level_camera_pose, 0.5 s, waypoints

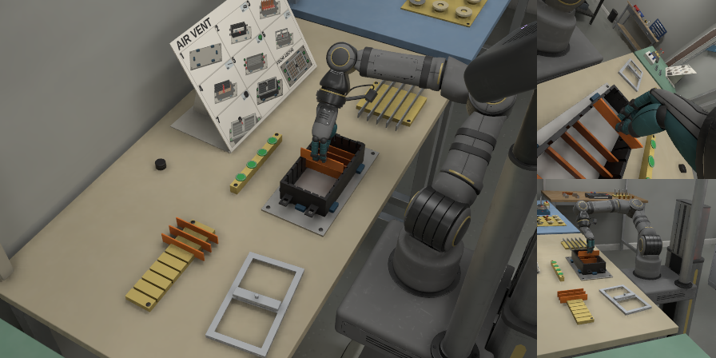R 103 969 1026, -3 100 -2, -46 -4 -89, 0, tips 13 34 105, 20 46 105, 5 45 106. Base. Camera 1922, -1 71 70, 100 2 0
R526742506497600498454496411000t500500500i500500500m500500500 B500500500

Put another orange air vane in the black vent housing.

R526744506496600498456496410000t501506499i499497499m500496498
